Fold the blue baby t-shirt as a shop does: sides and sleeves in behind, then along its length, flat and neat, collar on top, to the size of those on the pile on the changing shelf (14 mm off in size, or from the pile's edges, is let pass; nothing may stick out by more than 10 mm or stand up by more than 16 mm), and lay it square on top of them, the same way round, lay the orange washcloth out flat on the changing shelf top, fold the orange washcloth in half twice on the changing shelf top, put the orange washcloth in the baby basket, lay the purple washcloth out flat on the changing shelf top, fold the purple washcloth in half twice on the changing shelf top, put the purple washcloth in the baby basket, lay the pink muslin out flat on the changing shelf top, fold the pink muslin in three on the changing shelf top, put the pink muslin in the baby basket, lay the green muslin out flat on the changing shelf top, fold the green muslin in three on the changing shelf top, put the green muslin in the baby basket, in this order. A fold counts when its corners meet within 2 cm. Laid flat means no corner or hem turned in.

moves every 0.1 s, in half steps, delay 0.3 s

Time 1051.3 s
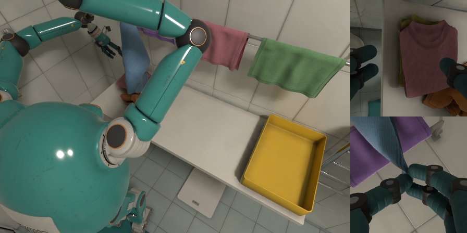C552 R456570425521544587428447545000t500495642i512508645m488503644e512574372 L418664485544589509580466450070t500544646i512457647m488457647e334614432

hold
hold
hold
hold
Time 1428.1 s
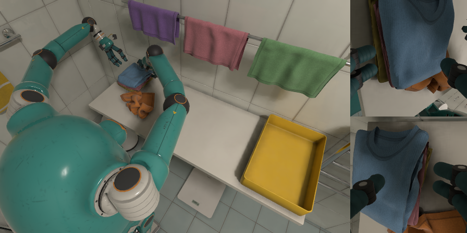C552 R463676463475583550588541476051t500466645i512534646m488534646e502634363 L422672483556579476565440454073t500546646i512456647m488456647e352632432

R514500448503472478500t500508499i500494499m500494499e547506478 L502484499528492513500t500504500i500496500m500496500
R514500440503472478500t500502500i500498500m500498500 L503484500530490515500
R510500436503472478500t500506499i500495499m500495499 L506486501530490515500t500504500i500497500m500497500
R511498430503472478500t500501500i500500501m500499500 L506488501528492513500t500502500
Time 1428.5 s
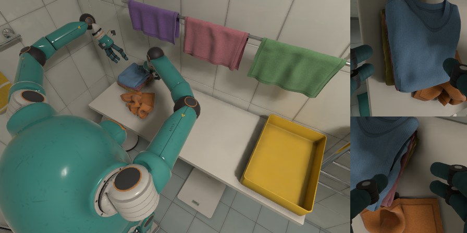C552 R467676453480585548597526496043t500470645i512531646m488531646e511634359 L423668483548588497574458447080t500549646i512452647m488452647e344627429

R510500423503472478500t500505500i500496500m500496500 L504492502527492514500t500503500i500497500m500497500
R511500417503474478500t500499501i500500501m500500501 L505494503527490514500
R509500418501474479500t500505499i500495499m500496499 L507496502527492514500
R504500448500484487500t500498500i500499500m500500501 L504498499516496508500
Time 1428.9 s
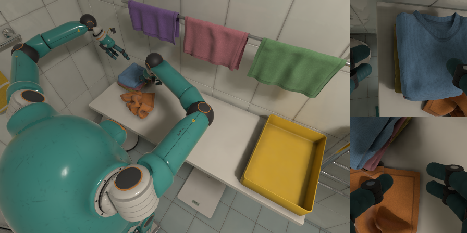C552 R469675438485587546598509516036t500474645i512528646m488527646e523634352 L423666484538590519581477446087t500552646i512449647m488449647e341623428

L500500500
Rt500497501m500501501
Rt500498501 L500502503500500500500
hold
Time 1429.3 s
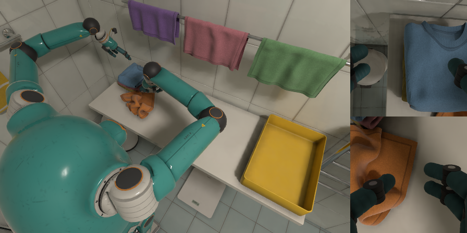C552 R471675427488588546596498528034t500475645i512525646m488526647e529632347 L424665484532589532584489447089t500554646i512448647m488448647e341621428

R498500501499496498500m500499499 L501500494t500495500i500504500m500504500
R496504511498482491500t500501500m500499500 L495502471500504503500i500502500m500502500
R492510519498466484500m500499500 L489502448498510504500t500491500i500505500m500506500
R490512523495458481500t500504499i500497500m500497500 L489504438498514504500t500497500i500505500m500505500
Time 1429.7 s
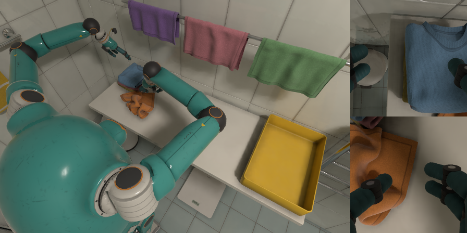C552 R470676427488588545596498529036t500473646i512525646m488526647e529632348 L424666484532589532584489447088t500553646i512448647m488448647e341621428

R490512523495458481500t500502500i500498500m500498500 L491508438498514504500t500495500i500508500m500508500
R490514523497458480500t500504499i500497499m500497499 L494512438499514506500t500493500i500505500m500505500
R492516522497456480500t500499500i500501500m500499500 L497514438499514506500t500492500i500508500m500508500
R492516522495456481500t500502500i500498500m500497500 L499516442498514504500t500493500i500511500m500510500
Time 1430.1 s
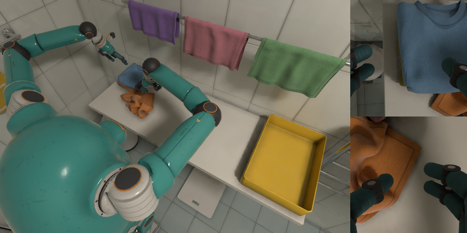C552 R469677431488591539585490551032t500475645i512524646m488524647e525630351 L422666473531590529580491441076t500547646i512453647m488454647e336619425

R492518522495456481500t500500501i500499501m500499501 L504518443498514504500t500493500i500512500
R493520523492452483500t500503500i500498500m500498500 L508526445500514510500i500505500
R494520525487446487500t500501500i500499500m500499500 L509534447503514513500t500492500i500505500m500508500
R494524525484442490500m500500499 L514544448504516515500t500495500i500505500m500505500
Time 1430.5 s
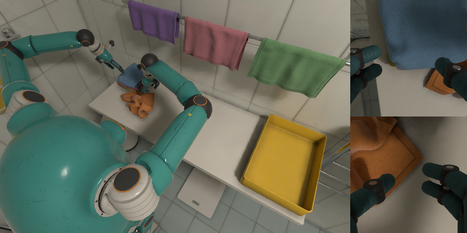C552 R467681435490594531563482576029t500477645i512523646m488522646e518628356 L421670460531591526574494433058t500538646i512464647m488463647e332617422

R493524523484444490500m500499500 L514550450505516516500t500492500i500509500m500508500
R495522519487450490500m500500501 L515552455506514513500i500505500e527528517
R497518518490458490500m500500501 L514548463504510512500t500494500i500505500m500505500
R497518515491464492500 L513542469503508510500t500495500i500505500m500505500
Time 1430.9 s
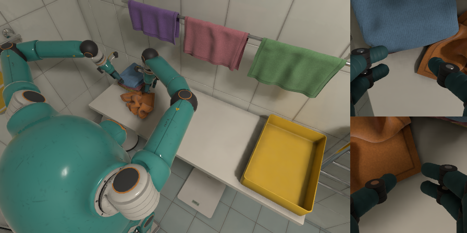C552 R466686440488598517526487596026t500478645i512522646m488521646e506628362 L423678449525593526566503425043t500530646i512471647m488470647e333619424

R499514508493478495500m500500499 L509528480501506507500t500496499i500503499m500503499
Lt500491497i500507498m500507498
Lt500499500i500501500m500502500
L500500500t500502501m500500501
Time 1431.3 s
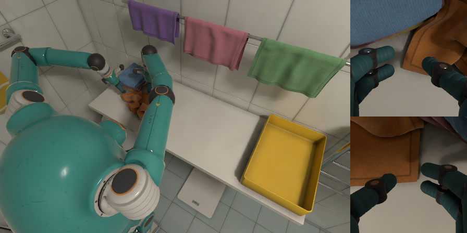C552 R465690443491599504496495600027t500478645i512522646m488521647e487628367 L426687441519594527560511420029t500523646i512477647m488477647e340626427

R500504500 L500504500
R501514502500504500500 L501516502
R504522502501510502500 L502528503500502500500
R503526500501512502500 L501530502500504500500
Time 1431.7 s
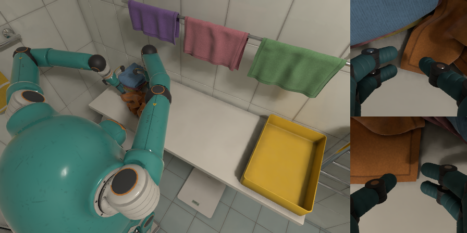C552 R465690444491600504495495600026t500478645i512522646m488521646e484628368 L426688441518595527559511420025t500521645i512479646m488479646e340627428

R503522500501512502500 L501526502
R500518500 L500522500
R502518499 L500518500
R500516500 L500514500
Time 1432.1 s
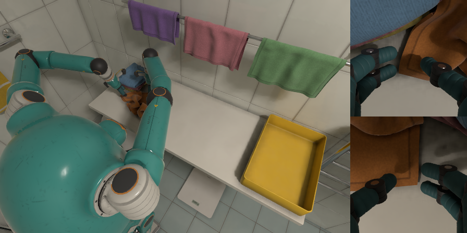C552 R466694444491599505502495600026t500478645i512522646m488521646e485630368 L427693441519595527558511419026t500522645i512479646m488479647e341630428

R501512502 L500512500
hold
hold
Rt500500501
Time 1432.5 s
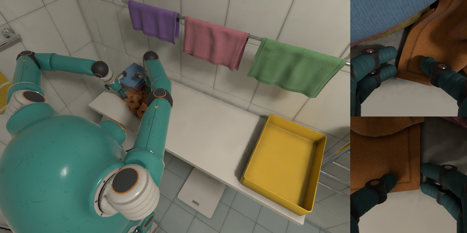C552 R466697444491599506504495600026t500478645i512522646m488521646e485632367 L427697441519595527558511419026t500522645i512479646m488479647e341632428

Rt500499501
Rt500503499i500497499m500497499
R501508502t500508497i500493498m500493498 Lt500496499i500504499m500504499
Rt500511496i500491497m500491497 Lt500491497i500507498m500508498
Rm500493498 Lt500488496i500510497m500510497
R500502503500500500500t500506499i500495499m500495499
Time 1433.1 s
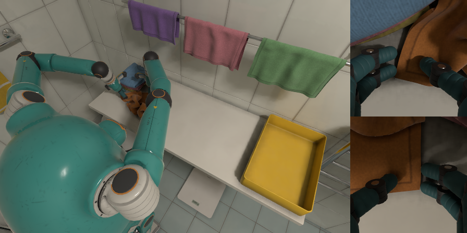C552 R466697443490599505504495600023t500480644i512520646m488520646e485632367 L427697441519594526558511419025t500521645i512479646m488479647e341632428

Rt500502501m500498500 Lt500497500i500503500m500503500
Rt500499502i500500501m500500501 Lt500502502i500499501m500500501
Rt500497503i500501502 Lt500503502m500499501
Rm500501501 Lt500503502i500498501m500499501
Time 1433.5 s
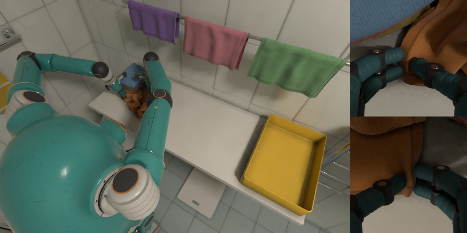C552 R466698444490599505504495600006t500490641i512513643m488512644e484632367 L427697441519595526558511419006t500511642i512488644m488488644e341632428

R499502498t500495502i500502501m500503501 L502500499t500504501i500497501m500497501
Rt500493503i500502501m500503502 Lt500505502i500497502m500497501
Rt500492504 Lm500498501
Rt500492504 Lt500504502
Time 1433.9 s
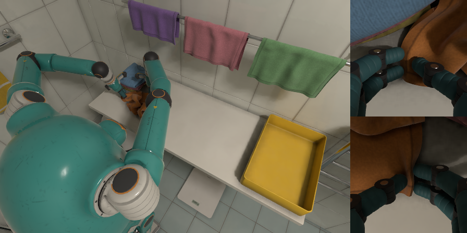C552 R466698444490599505504495600006t500489643i512513645m488513645e484632367 L427697441519595527558511419010t500513644i512486645m488487646e341632428

R500504497t500497502i500499500m500499500 Lt500500501i500502500m500501500
Rt500504499i500495499m500495499 L502502499t500494498i500506498m500505498
Rt500509496i500492497m500491497 Lt500489496i500509497m500509497
Rt500508497i500492497m500492497 Lt500489496i500509497m500509497
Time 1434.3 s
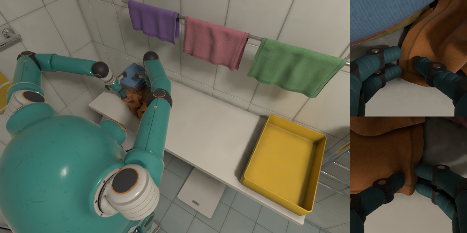C552 R466697443490599505504495600011t500487644i512515646m488515646e485632367 L427697441519595527558511419014t500516645i512485647m488485646e341632428

Rt500504499i500496499 Lt500494498m500506499
R500502500t500503499i500496499m500497499 Lt500495498m500505499
Rt500506498i500494498m500495498 Lt500494498
Lt500495498
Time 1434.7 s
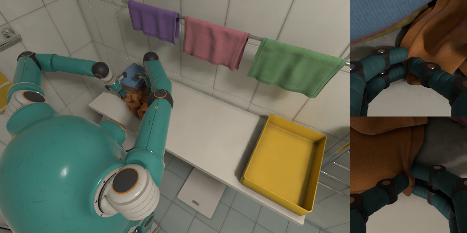C552 R466698443490599505504495600001t500492642i512510645m488509645e485632367 L427697441519595526558511419000t500508643i512491645m488490645e341632428

Rt500506498i500494498 Lt500494498i500505499m500506498
Rm500494498 Lt500493497i500506498m500507498
Rt500506497i500493498 L502502499t500492497
R500502497t500507497 Li500506497m500507497
hold
Rm500494498 Lt500491496i500507497m500508497
Li500506498
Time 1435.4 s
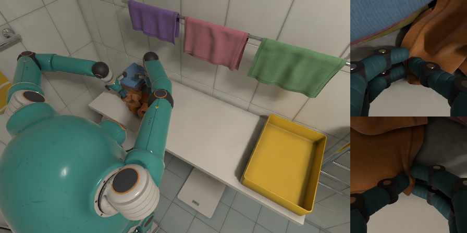C552 R466698443490599505504495600000t500492643i512509645m488509645e486632367 L427697441519595527558511419000t500508643i512492645m488491645e341633428

hold
hold
Li500505498
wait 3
R500492497 L500490497
R499480496 L499478496
R499472493 L499472496
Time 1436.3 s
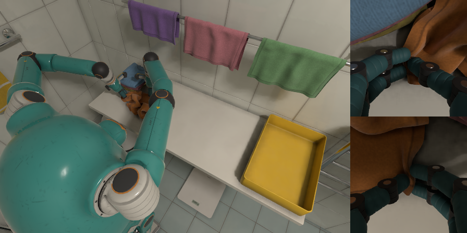C552 R466698443490599505504495600000t500493643i512509645m488509645e487632367 L427697441519595527558511419000t500508643i512494644m488491645e341633428

R499472493 L501472494i500503499m500508497
R499474493 L501474494
R498474494 L499476496
R499484496 L500484497
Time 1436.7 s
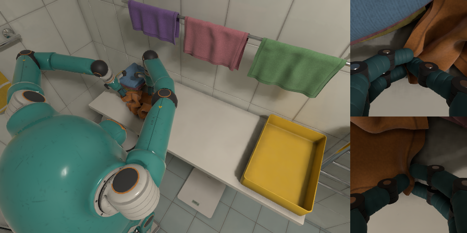C552 R466694442491599505504495600000t500493643i512509645m488509645e490631367 L427693440519595527558511419000t500506643i512497643m488491645e341631428

hold
hold
hold
R505474483504504499500 L502476493499508498500
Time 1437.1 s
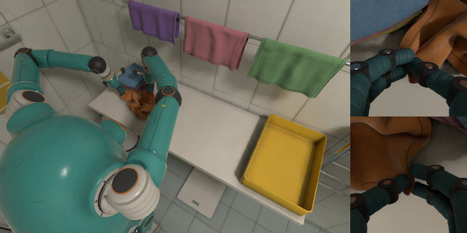C552 R466689441491599506504495600000t500493643i512509645m488509645e493628366 L427688439519594527558511419000t500507643i512498643m488491645e341628428

R509448467510508500500 L504452486498516497500
R516438456513512500500 L506442482498518497500
R518442455513512500500e581480466 L508444481495518497500
R518444458513510500500 L510446484495518497500m500508497
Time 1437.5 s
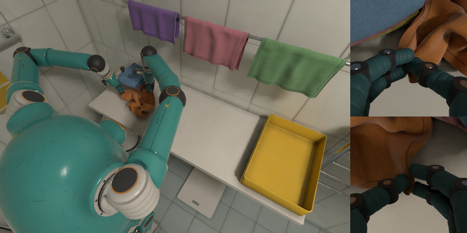C552 R466686439491599508506493600000t500493643i512509645m488509645e497627365 L427685438521595525555510417000t500507643i512498643m488491645e341627428

R519446459511510501500 L513446487496520498500
R523444461507512502500i500493497 L517448486500520500500
R526446462504512502500t500507497 L519448485504520502500
R526450462503510500500 L523450484504520502500
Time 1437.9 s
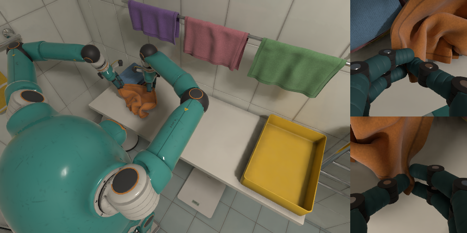C552 R470672428493598520515481597000t500493643i512509645m488509645e518620356 L429671434527595519541506409000t500507643i512498643m488492645e339620427

R526450462503510500500 L525450483504522502500
R528450462501512502500m500493497 L525452483505522503500
R531450462501512502500 L526452482505520503500e537484514
R531454462501512502500 L529452479504520502500e540482514
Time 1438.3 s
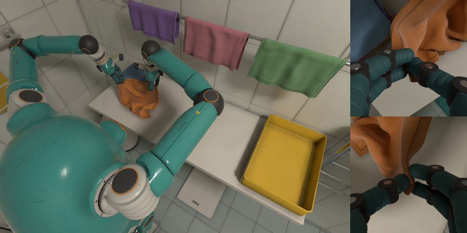C552 R476660420494597525523477595000t500493643i512509645m488509645e527615350 L434660430528594517526510404000t500507643i512498643m488492645e344617429

R531454462503512500500 L529454479504520502500
R533456461503512500500 L531456481505522503500
R533452461504512502500 L531452481507522502500
R536458461502512503500 L531456478507522502500
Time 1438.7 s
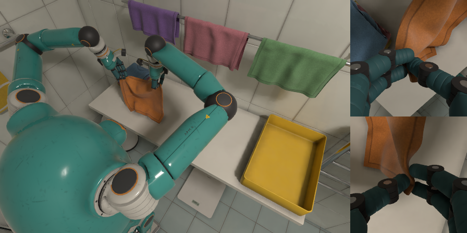C552 R482650412495596527532476591000t500493643i512508645m488509645e534610342 L440650426529594516511514402000t500507643i512498643m488492645e352614432

R537458460502510503500 L533458477507524502500
R537460460504510502500 L534460478507526502500
R537460460503512500500 L537460479507526502500
R539460459503512500500 L538458477510526503500
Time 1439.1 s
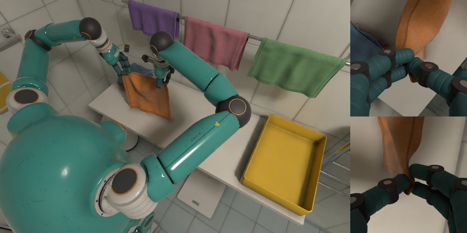C552 R490640403496595531540473588000t500493643i512508645m488509645e540605333 L447640421530594516494519402000t500506643i512498643m488492645e362611435

R540460458502512503500 L538460477510526503500
R543462458502512503500 L540462476508526501500t500492497
R542464459504510502500t500507497 L540464476508526501500e547474495
R542466459504510502500 L540464476510526503500m500508497e538458490
